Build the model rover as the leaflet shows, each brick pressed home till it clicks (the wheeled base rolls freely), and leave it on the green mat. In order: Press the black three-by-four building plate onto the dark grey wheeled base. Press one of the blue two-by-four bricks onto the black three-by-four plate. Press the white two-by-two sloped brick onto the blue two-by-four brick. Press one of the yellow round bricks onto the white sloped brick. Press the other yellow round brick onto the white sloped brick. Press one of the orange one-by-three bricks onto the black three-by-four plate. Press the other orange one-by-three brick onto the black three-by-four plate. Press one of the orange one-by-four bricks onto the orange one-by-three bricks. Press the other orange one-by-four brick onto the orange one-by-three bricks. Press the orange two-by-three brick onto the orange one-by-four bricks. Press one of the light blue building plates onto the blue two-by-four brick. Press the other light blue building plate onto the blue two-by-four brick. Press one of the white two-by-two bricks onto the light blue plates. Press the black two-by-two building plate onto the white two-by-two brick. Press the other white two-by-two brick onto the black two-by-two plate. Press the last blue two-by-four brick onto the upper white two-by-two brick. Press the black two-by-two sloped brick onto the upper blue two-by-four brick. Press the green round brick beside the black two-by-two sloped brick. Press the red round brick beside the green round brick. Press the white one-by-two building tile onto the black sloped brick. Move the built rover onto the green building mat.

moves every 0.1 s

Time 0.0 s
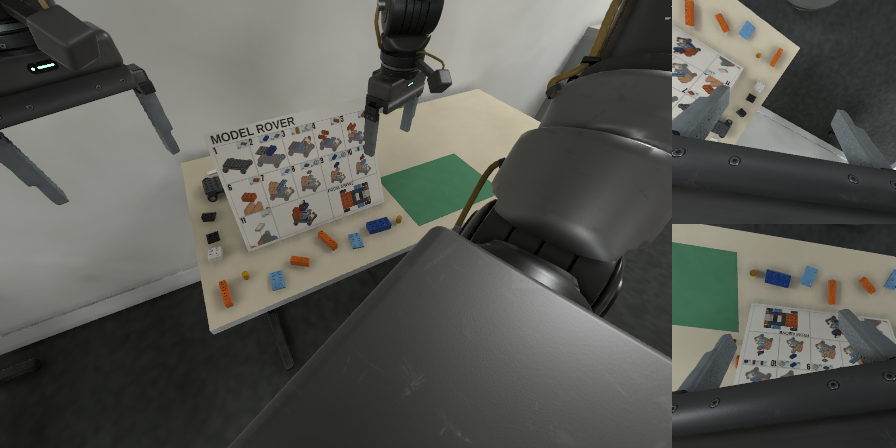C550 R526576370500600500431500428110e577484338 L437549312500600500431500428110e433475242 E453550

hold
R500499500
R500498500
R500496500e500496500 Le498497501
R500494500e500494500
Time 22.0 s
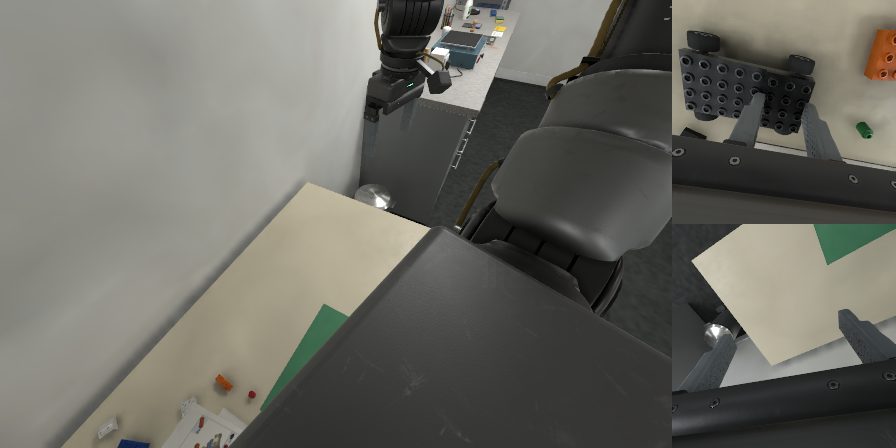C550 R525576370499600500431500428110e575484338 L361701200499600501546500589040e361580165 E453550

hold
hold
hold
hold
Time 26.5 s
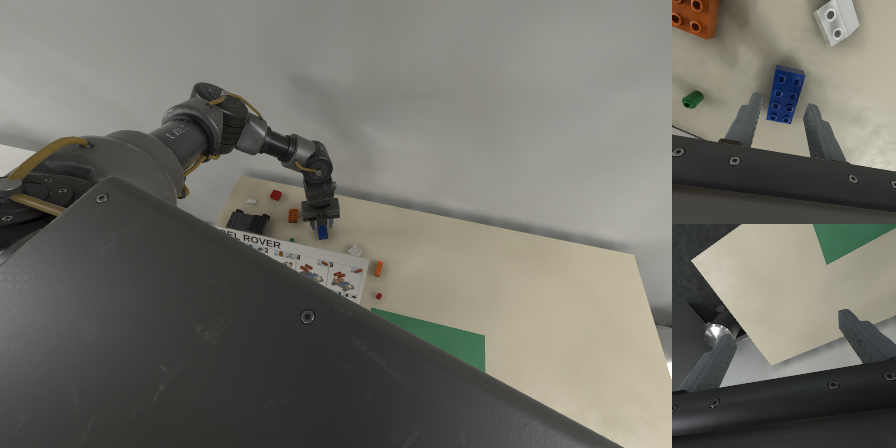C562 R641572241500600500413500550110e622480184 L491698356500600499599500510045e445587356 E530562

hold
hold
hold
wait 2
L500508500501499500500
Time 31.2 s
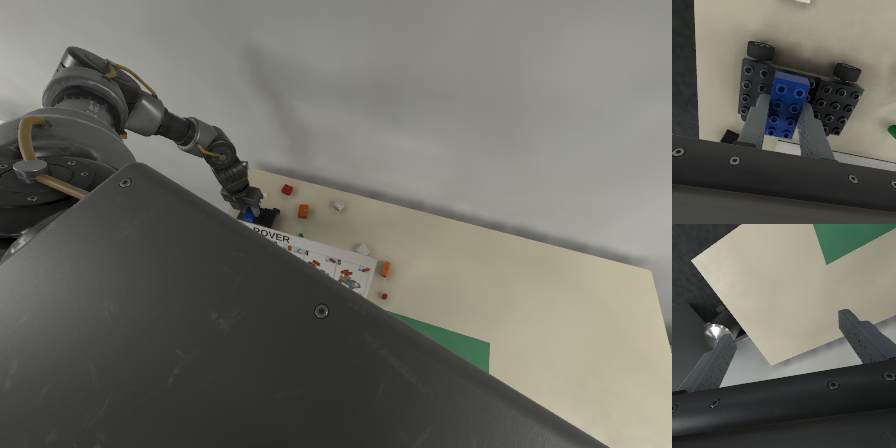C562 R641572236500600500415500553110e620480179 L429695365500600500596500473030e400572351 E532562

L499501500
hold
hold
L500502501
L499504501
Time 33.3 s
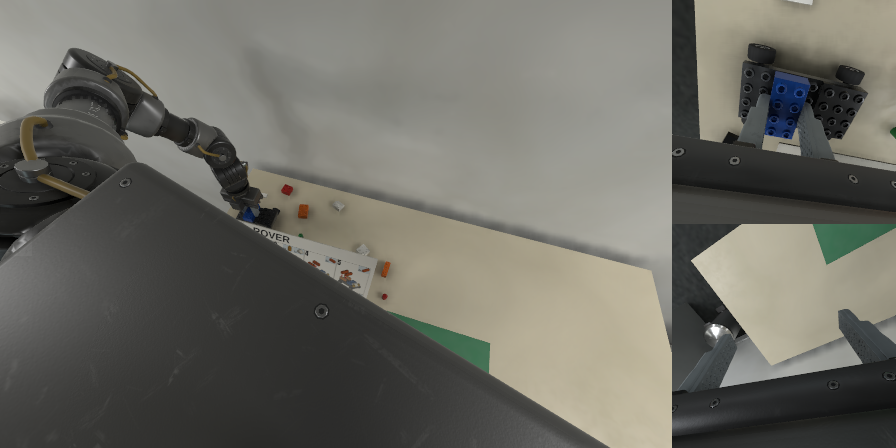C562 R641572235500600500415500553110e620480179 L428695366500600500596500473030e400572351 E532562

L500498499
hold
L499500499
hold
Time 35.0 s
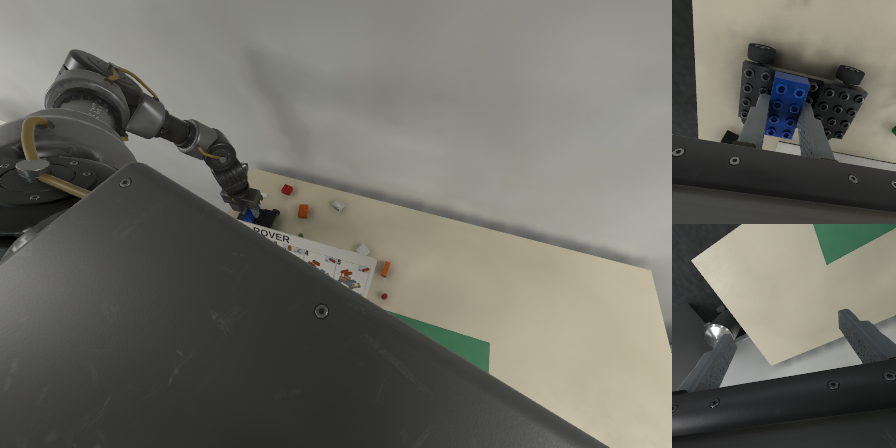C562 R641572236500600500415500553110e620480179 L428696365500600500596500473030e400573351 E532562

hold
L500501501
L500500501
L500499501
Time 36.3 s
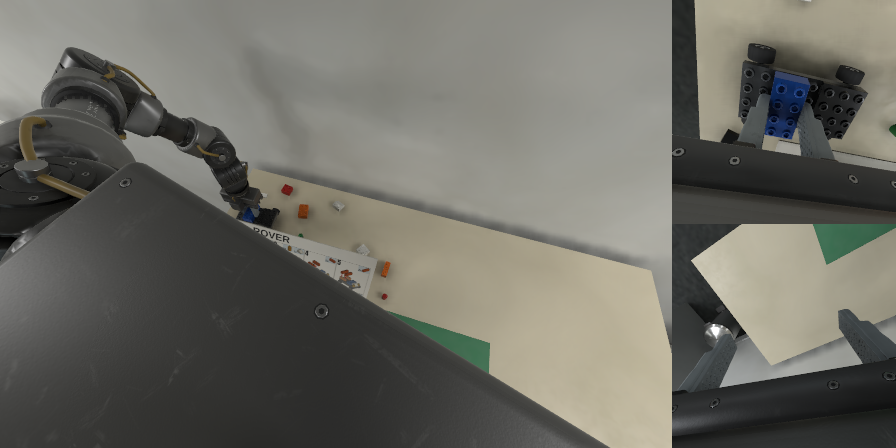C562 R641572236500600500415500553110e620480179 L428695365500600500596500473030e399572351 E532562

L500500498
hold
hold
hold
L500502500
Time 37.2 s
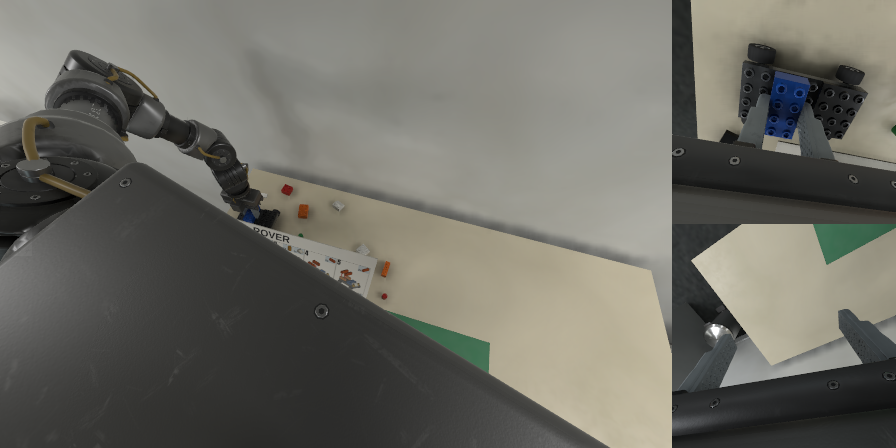C562 R641572236500600500415500553110e620480180 L428696365500600500596500473030e400573351 E532562

L499509500
L499512500
L499513501
L499512501
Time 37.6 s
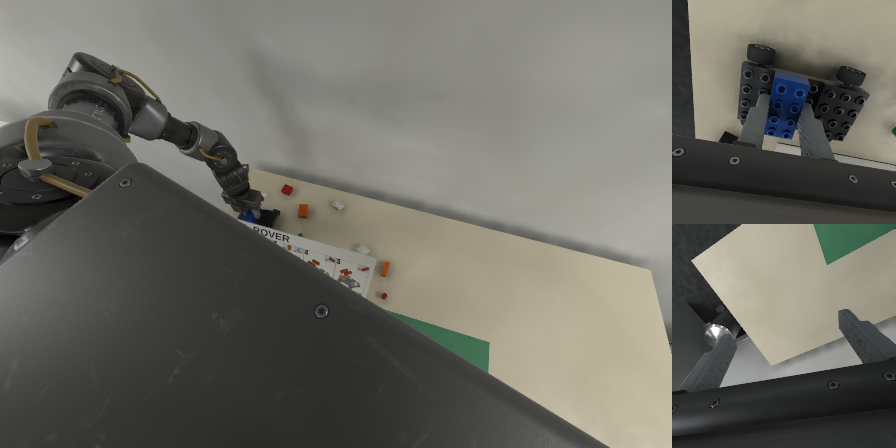C562 R641572236500600500415500553110e620480180 L428697365500600500596500473030e400574352 E532562

hold
hold
hold
hold
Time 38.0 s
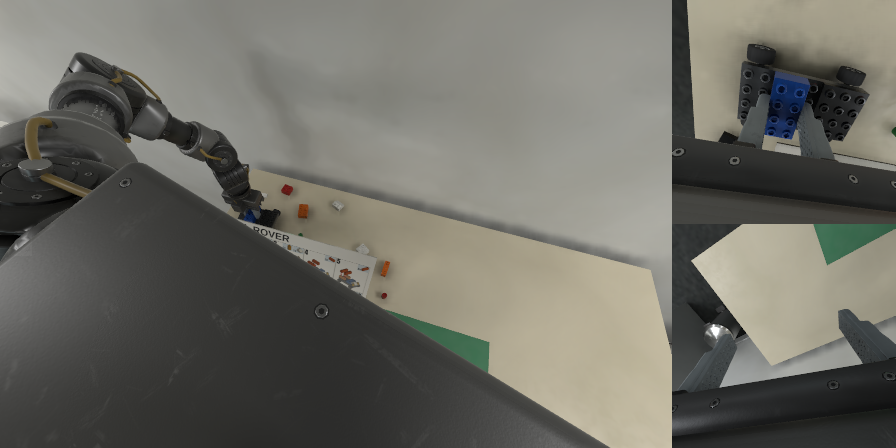C562 R641572236500600500415500553110e619480180 L428697366500600500596500473030e400574352 E532562

hold
hold
L499506500500500500500
L500502499
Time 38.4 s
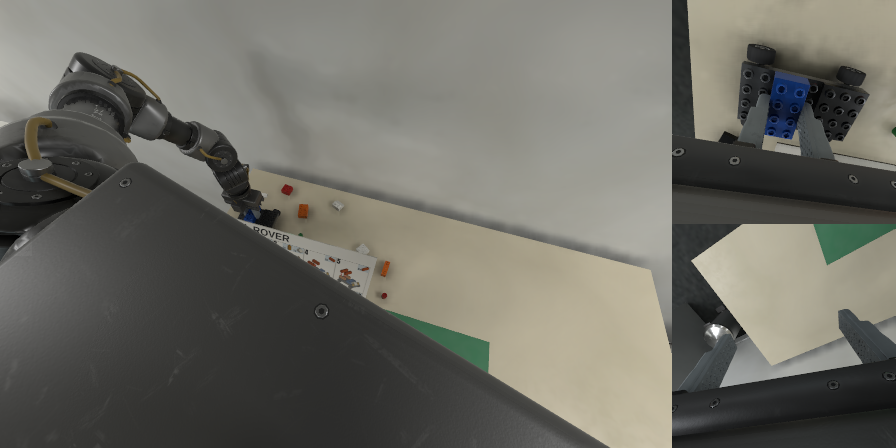C562 R641572236500600500415500553110e619480180 L428697365500600500596500473030e400574352 E532562

L500501499
L500501499500500500514
L500501499500500500507
hold
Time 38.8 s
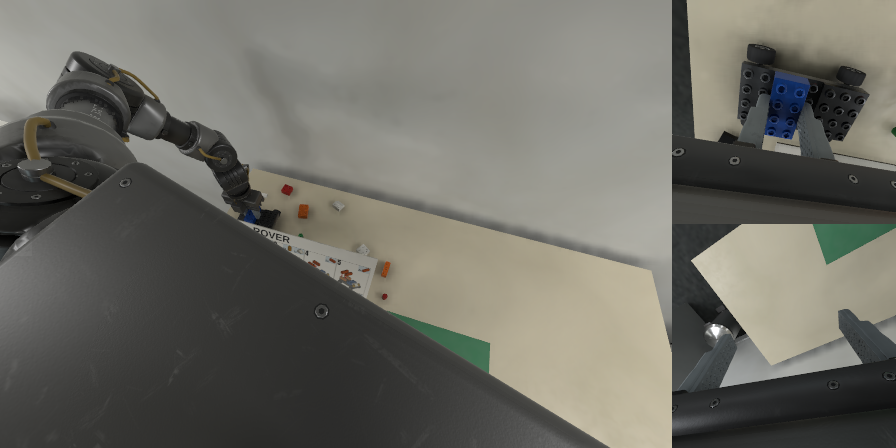C562 R641572236500600500415500553110e620480179 L429697364500600500596500473031e400574351 E532562

hold
L500498500
L500486501e497488502
L503474501500497500500e492481501
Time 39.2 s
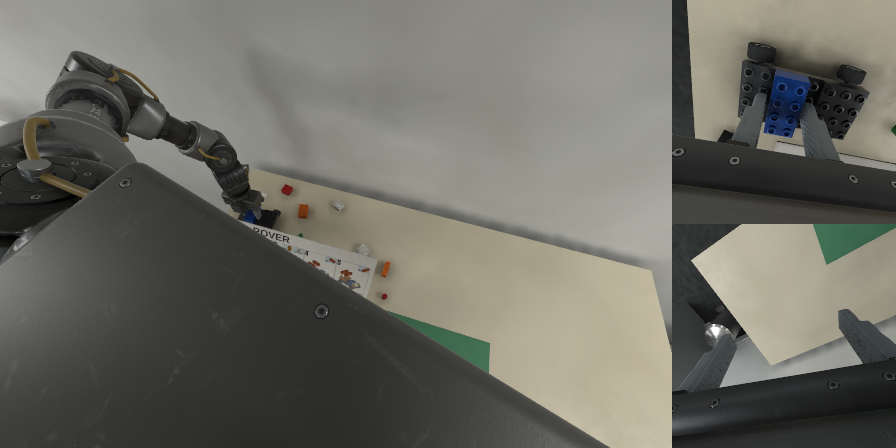C562 R641572235500600500415500553110e620480179 L429696364500600500596500473037e400572351 E532562

L519471504500480500500
L536478506500462500508
L548489510500450500500
L550498510500446500500
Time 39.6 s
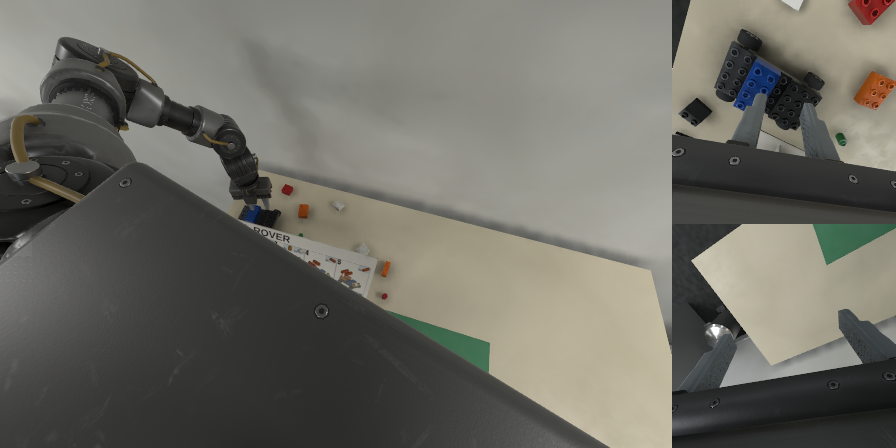C562 R641572236500600500415500553110e620480180 L440687367500600501599500514037e402570353 E532562

L551504510500444500500e537517513
L551507509500444500500e541518512
L551508508499445500500
L551508508499445500500
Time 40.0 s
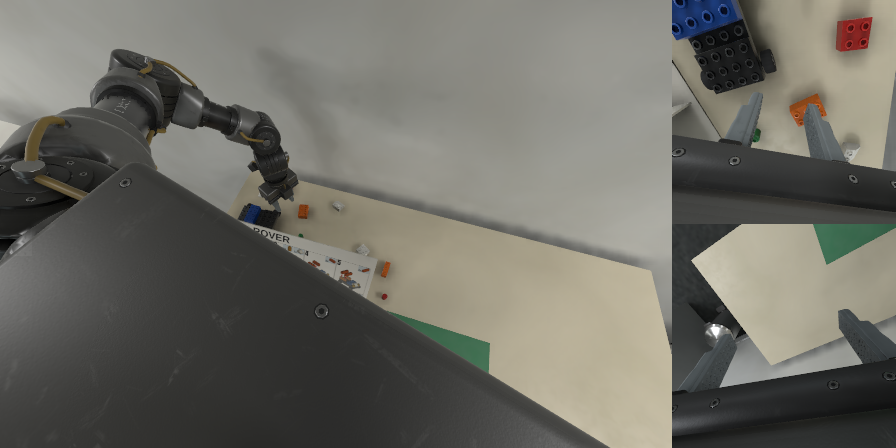C562 R641572236500600500415500553110e620480179 L460689370500600500564500577045e417577357 E532562

L551508509500445500500
L551509510500444500500
L551509510500445500500
L552508509500445500500e547520498
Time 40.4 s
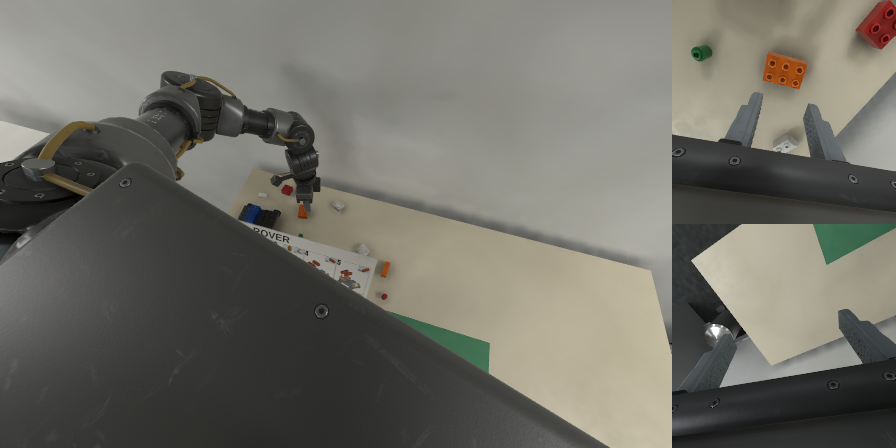C562 R641572236500600500415500553110e620480179 L479692374500600500496500600045e433586358 E532562

L551508509501446500500e548520495
L548509509501448500500e548518493
L539511507501458500500
L528511504500469500500
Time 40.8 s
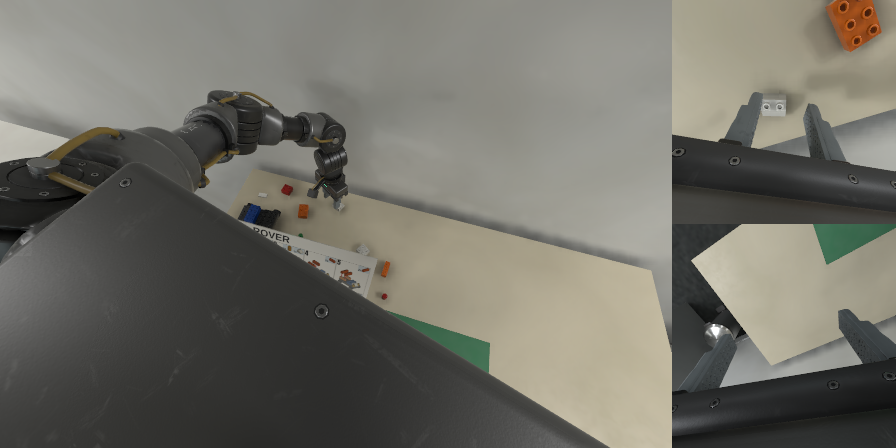C562 R641572236500600500415500553110e620480179 L497696377500600500434500575045e451593355 E532562

L514508502500483500500
hold
L501500501
hold
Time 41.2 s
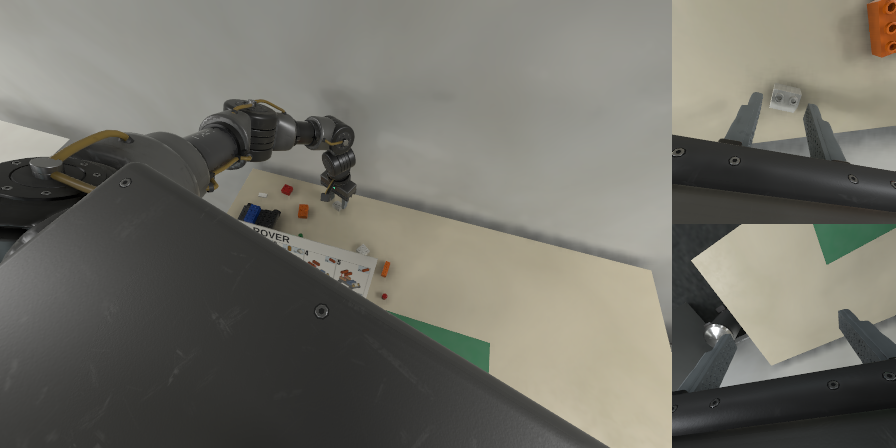C562 R641572236500600500415500553110e620480179 L501698377500600500423500564045e456595354 E532562

hold
hold
L500508502500501500500
L499515503500502500500
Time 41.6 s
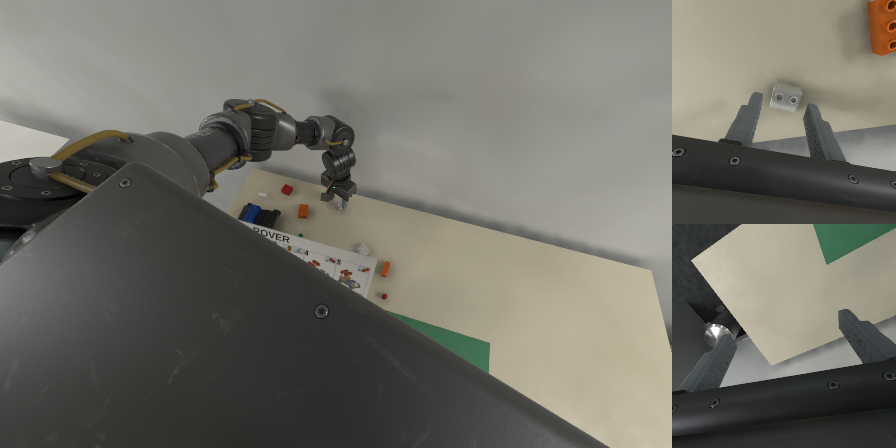C562 R641572236500600500415500553110e620480179 L501698378500600500424500565045e457595354 E532562

L499517501
L500513500
L500509500
L500505500
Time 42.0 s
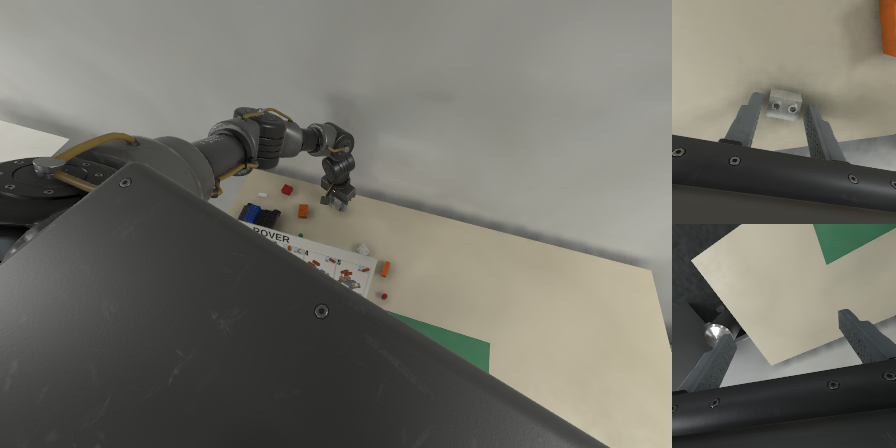C562 R641572236500600500415500553110e620480179 L501704378500600500425500566045e460598351 E532562

hold
hold
L500500500501500500471
hold
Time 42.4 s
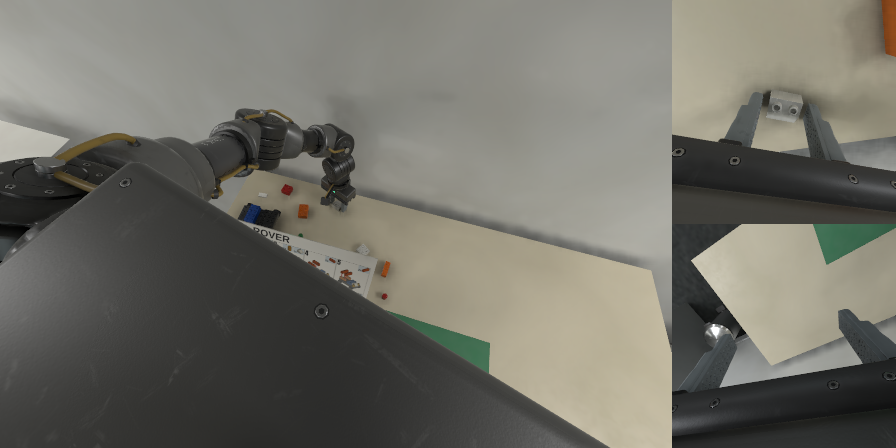C562 R641572236500600500415500553110e620480179 L501704378500600500425500566045e460598351 E532562

hold
hold
hold
hold
L500494500
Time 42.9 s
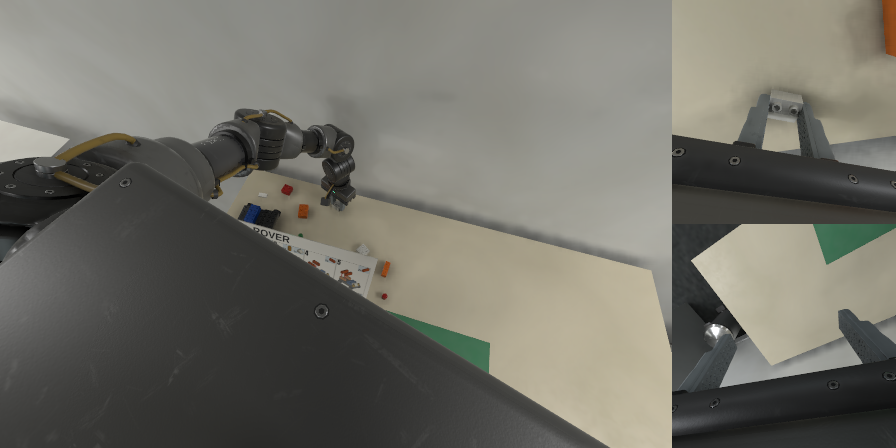C562 R641572236500600500415500553110e620480179 L501704378500600501425499566030e460598351 E532562

L499487499500503500500
L492483497500519500500
L484485494499537500500
L478488493499548500500
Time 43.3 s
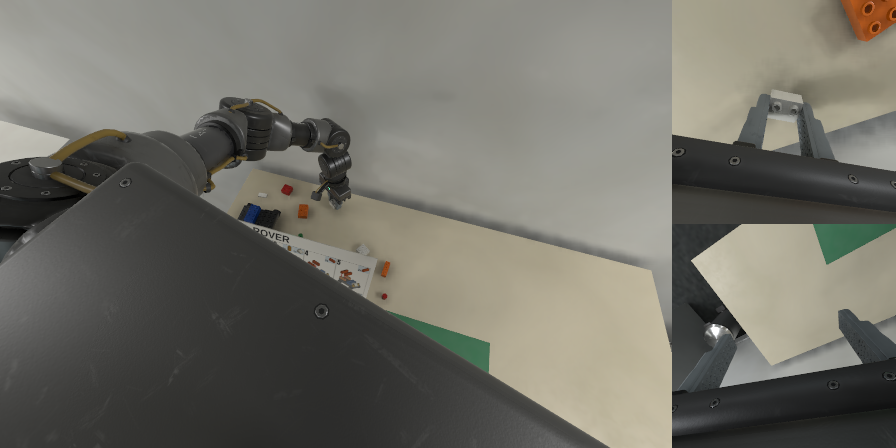C562 R641572236500600500415500553110e620480179 L497699377500600501449499586030e454595354 E532562

L478490493499551500500e478480512
L478491494500551500500
L478491495500552500500
L477491496500552500500
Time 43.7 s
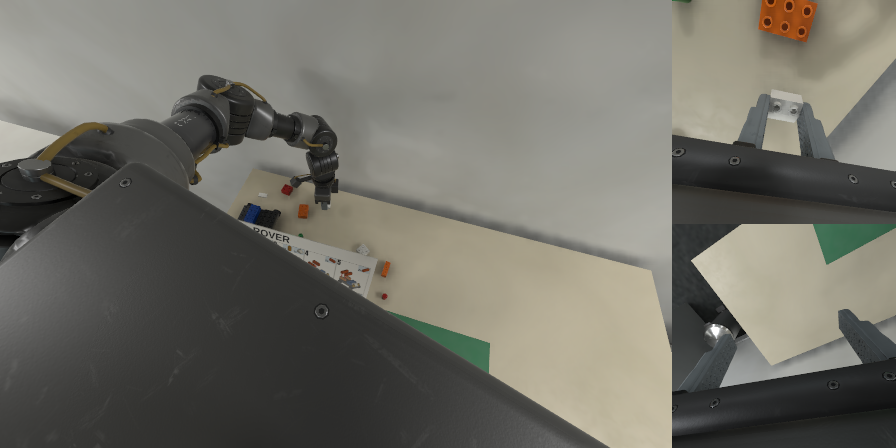C562 R641572236500600500415500553110e620480179 L489695375500600500515500599030e445587358 E532562

L477492497500552501500
L478492499500551500500e486482507
L478493499500551500500e488480507
L477494501500551500500
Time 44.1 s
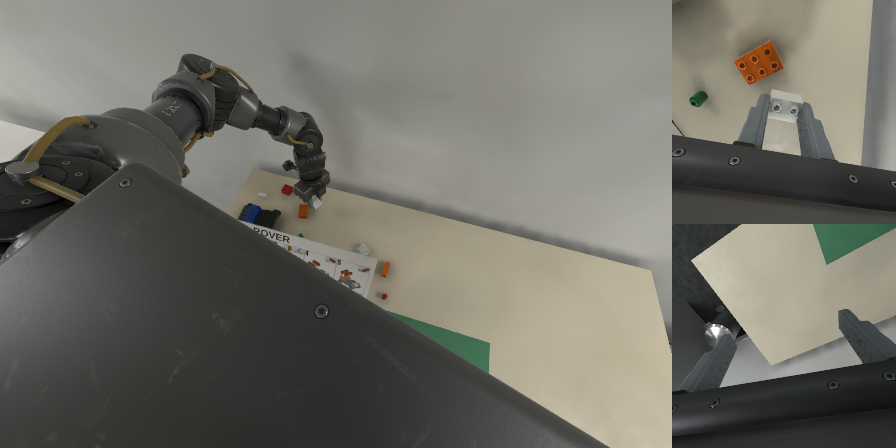C562 R641572236500600500415500553110e620480179 L481692374500600500574499567030e439580361 E532562

L477495501500551501500
L477495503500551501500
L479496504500551500500e487489502
L478496506500551500500e485491501
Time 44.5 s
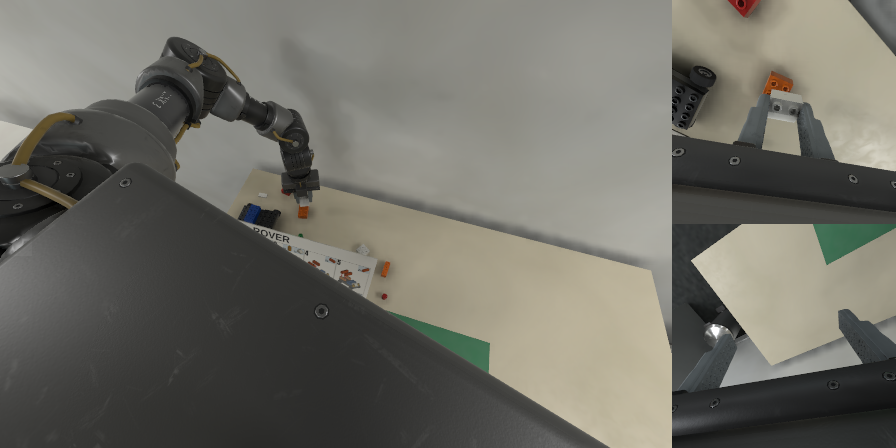C562 R641572236500600500415500553110e620480179 L472691375500600500600500504030e434574362 E532562

L479496507500551500500e483494499
L479495508500551500500e482495498
L480496509500551500500e484496498
L480496510500552500500e485497498
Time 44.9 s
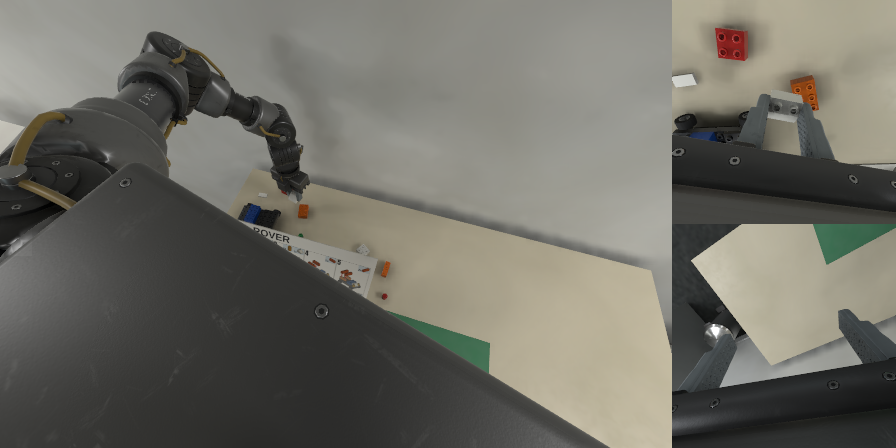C562 R641572236500600500415500553110e620480179 L464689378500600500580500440030e428572362 E532562

L480496511500552500500e487496498
L481496512500552500500e488497498
L481496513500551500500e491496499
L482496514500552500500e490497498
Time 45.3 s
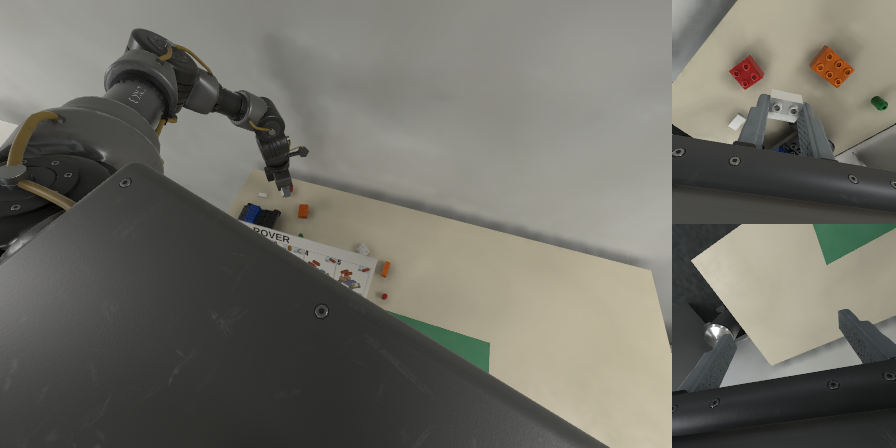C562 R641572236500600500415500553110e620480179 L456688383500600500524500403030e423571361 E532562

L483496515500551500500e492497498
L484497514500549500500e494498499
L486497513500544501500
L492498508500528500500
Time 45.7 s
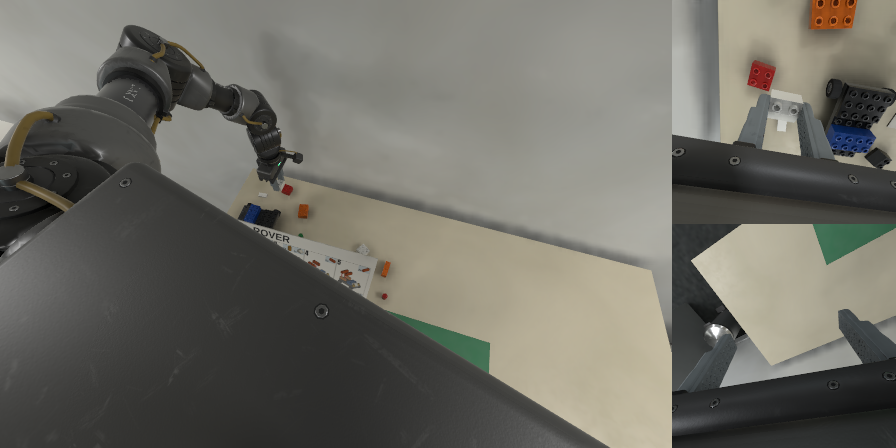C562 R641572236500600500415500553110e620480179 L450686388500600500462500407030e421569361 E532562

L497498504501513500500
hold
hold
hold
B500500503
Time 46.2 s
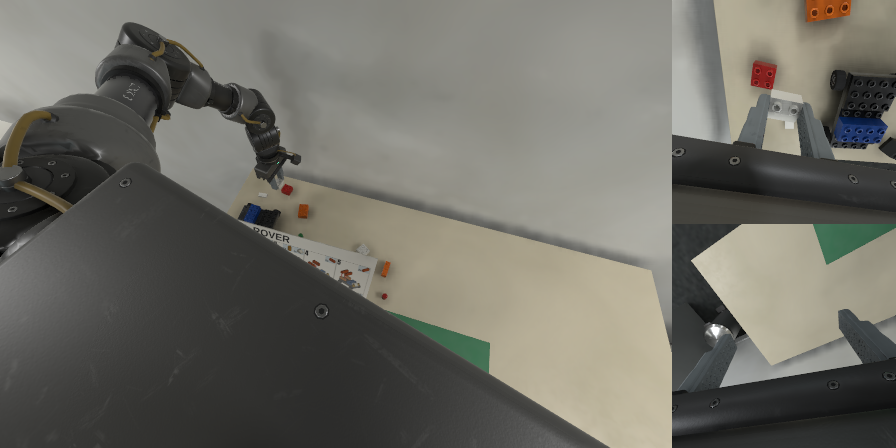C562 R641572236500600500415500553110e620480179 L450686389500600501457501410030e421568361 E532562

B500500513
B500500528
R499500501 B499500542
R498499502 L498501500 B499500555
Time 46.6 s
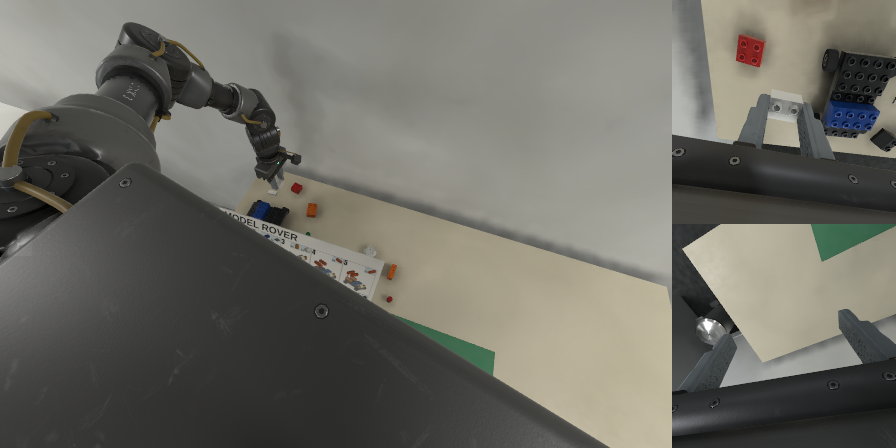C562 R641572236500600500415500553110e619480179 L450686389500600501457501410030e421568362 E532562

R498499502 L497501500 B499500564
B499500571
R500500501 L499500500 B499500576
B499500576
